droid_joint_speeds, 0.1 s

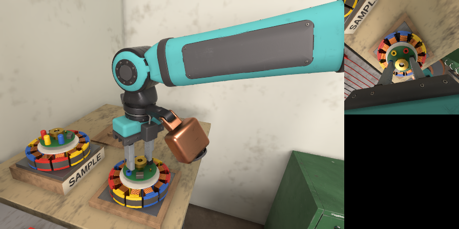R joints -9 -15 121 0 74 -161, 489 66 98, 0 0 -100, -18 -98 0, 43. Base. Camera 215 364 408, 49 -77 -42, -83 -56 6

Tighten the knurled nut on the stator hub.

[0.01, -0.01, 0.01, 0.00, 0.00, -0.03, 0.61, 0.000, 0.000, 0.00]
